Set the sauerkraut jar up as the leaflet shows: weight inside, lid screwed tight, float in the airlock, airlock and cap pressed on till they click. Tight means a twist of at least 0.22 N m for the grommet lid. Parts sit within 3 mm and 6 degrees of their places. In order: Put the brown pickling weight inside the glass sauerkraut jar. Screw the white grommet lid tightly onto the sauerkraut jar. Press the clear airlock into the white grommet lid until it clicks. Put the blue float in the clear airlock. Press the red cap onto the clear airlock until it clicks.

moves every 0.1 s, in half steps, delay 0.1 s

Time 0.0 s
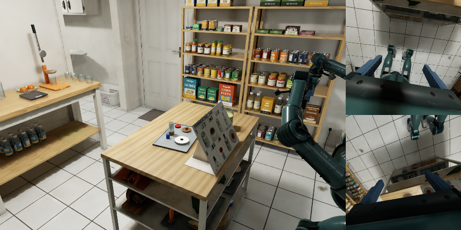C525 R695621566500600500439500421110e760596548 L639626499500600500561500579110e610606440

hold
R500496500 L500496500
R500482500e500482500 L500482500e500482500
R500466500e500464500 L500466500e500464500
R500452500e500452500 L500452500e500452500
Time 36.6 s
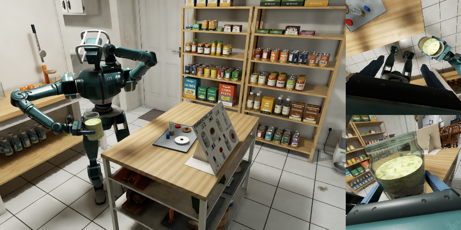C525 R384674583596514525525501403104e270628588 L414615608500600500413500450094e469582658

R567498511 L596556521500480500495e568540554
R567498513500502498500 L598556522500480500500e564544555
R565498512 L598556522500478500495
R565496512 L596554521500478500500
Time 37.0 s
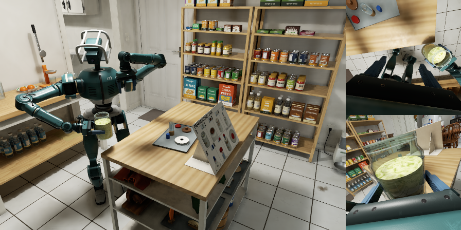C525 R396675585596514524524501403104e278631584 L432625612500600500420500440087e480588666

R565496510 L596554521500480498495
R567496513 L596556521500480498500
R567498513498502498500 L596556521500480498495e534546559
R567496511 L596556521500478500500e528542559
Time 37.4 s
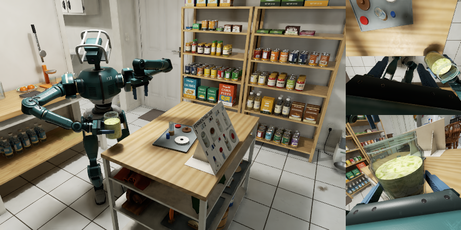C525 R412676588596514524524501403104e292638579 L454638616500600500431500427073e492602681

R565498510 L596556521500480500495
R567496511 L596556521500480498500
R567496513500502498500 L596556521500480498495
R567496513 L596554521498478498500
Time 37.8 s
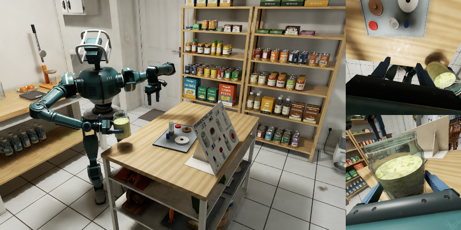C525 R426677590596514523523500403104e304643577 L474650620500600500443500418063e496611692

R565496510 L595556523498478500495
R567496511 L595556523500480500500
R565498510 L596556521500480498494
R559504511498502498500 L596556521500480498500e501516523
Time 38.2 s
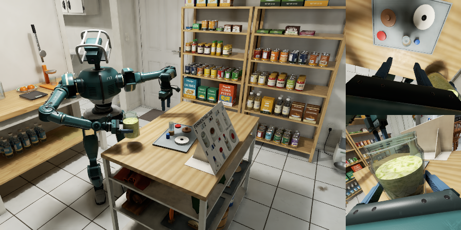C525 R440677593597514522522501403104e317647577 L494662625499600500456500410053e497618699

R549514509 L596556521500478500496
R527530506 L592558520498480500500
R510542500 L586566519500484498500
R498548498 L574568516500488498500
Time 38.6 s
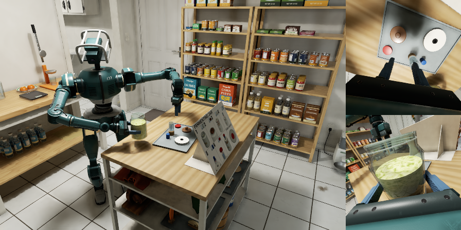C525 R449683594597514521521500402104e324652579 L514675629499600500470500405047e497621702

R498542500 L559566513500492498500
R498532502 L539554509498494498500
R500518502 L523540505498498498503
R500510500 L510518502
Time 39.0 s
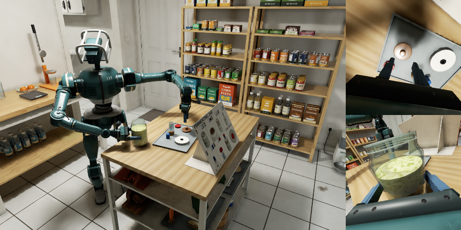C525 R449692594597514521521500402104e325657581 L525688631500600500475500403047e498624700

R500506500 L502506500500500500496
R498508500
R498512500
hold
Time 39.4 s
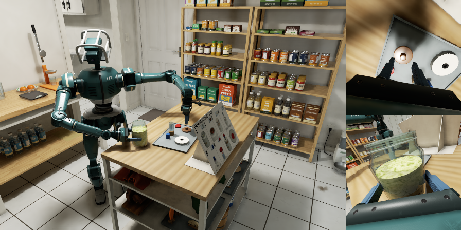C525 R449693594597513521522500402104e325658581 L526689631500600500475500403046e498624700

hold
hold
hold
hold
L500520500
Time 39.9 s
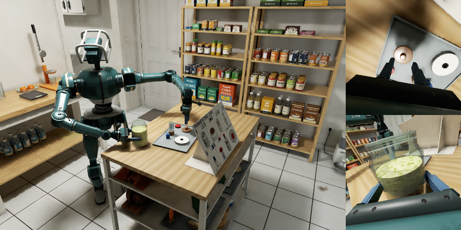C525 R449693594597512521522500402104e326658582 L526689631500600500475500403046e498624700

L498540502
L498552502
L498548500
L500540500
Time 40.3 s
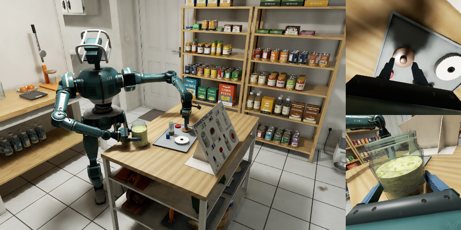C525 R449693594597512521522500402104e325658582 L526698631500600500475500403046e498626698

L500530500
L502518500
hold
L500500500
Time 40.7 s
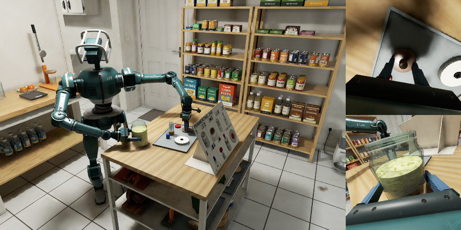C525 R449693594597512522522500402104e326658582 L526702631500600500475500403046e498627698

L500500500500500500460
L500500500500500500460
L500500500500500500460
L500500500500500500463
hold
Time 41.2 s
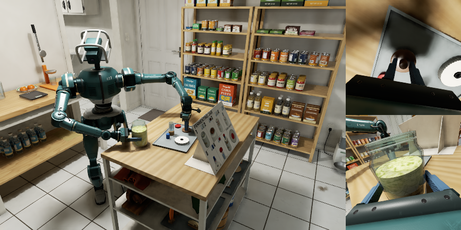C525 R449693595597512522522500402104e326658582 L526702631500600500475500403023e498627698

hold
hold
hold
L500480500
L500456500e498484508
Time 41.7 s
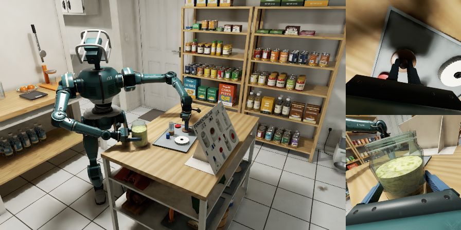C525 R449693595597512522522500402104e325658582 L526702632500600500475500403021e498627698

L497428495
L489410494
L470402485
L452406475
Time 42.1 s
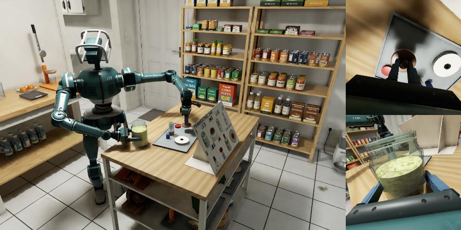C525 R449693595597512522522500402104e326658582 L524687631500600500475500403021e498623700

L430422464
L417438459
L409448455e497476475
L406450455500500502500e496468464
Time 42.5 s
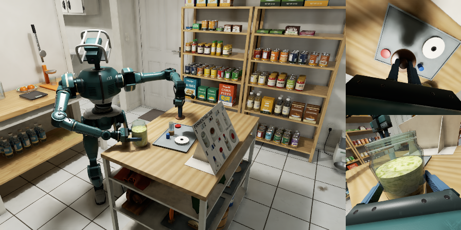C525 R449693595597511522522500402104e326658582 L509671624501600500475500403021e497619697

L406452455
L406452453
L406452453
L406454455
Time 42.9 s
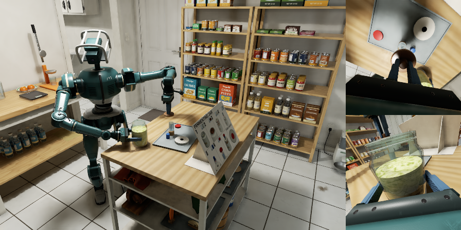C525 R449693595597511522522500402104e325658581 L492662615500600500475500403021e496614690

L404460454e480462440
L402468452e477462438
L398482451e472470430
L398500451e470478430
